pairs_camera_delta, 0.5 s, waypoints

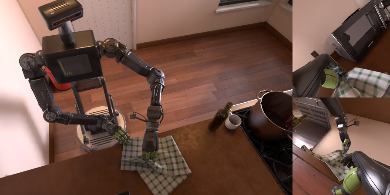R -116 254 1084, 67 74 -5, 31 -33 -89, 71, tips 15 4 124, 21 90 125, 4 89 125, -13 90 122, -28 91 108. L -5 291 885, -9 87 49, 11 -48 87, 0, tips 15 -36 125, 22 -51 126, 3 -52 126, -12 -47 122, -27 -90 109. Camera 1946, 3 -58 -81

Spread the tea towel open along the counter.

R: position x=+2 y=-1 z=-3 grip=-19 thumb thumb_x=+0 thumb_y=+9 thumb_z=+0 index index_x=+0 index_y=-10 index_z=+0 middle middle_x=+0 middle_y=-10 middle_z=+0 ring ring_x=+0 ring_y=-9 ring_z=+0 little little_x=+0 little_y=-10 little_z=+1 | L: position x=+0 y=+0 z=+0 thumb thumb_x=+1 thumb_y=-16 thumb_z=-5 index index_x=-1 index_y=+9 index_z=-4 middle middle_x=+0 middle_y=+4 middle_z=-2 ring ring_x=+0 ring_y=-1 ring_z=+0 little little_x=+0 little_y=+0 little_z=+0
